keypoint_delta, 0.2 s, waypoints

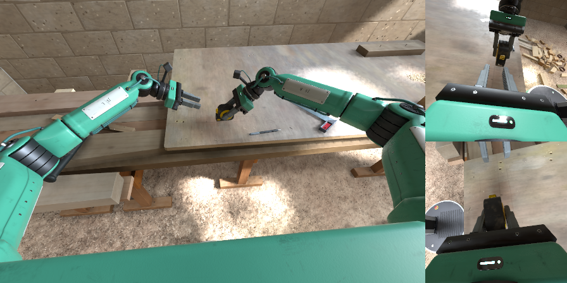R 48 492 536, -70 71 -7, -10 0 100, 38. L -61 444 545, 89 45 8, 9 0 -100, 31. Camera 554, 0 79 62, 100 0 0

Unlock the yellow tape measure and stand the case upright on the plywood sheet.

R457500491499500510501500490 L454487496500500500500500500
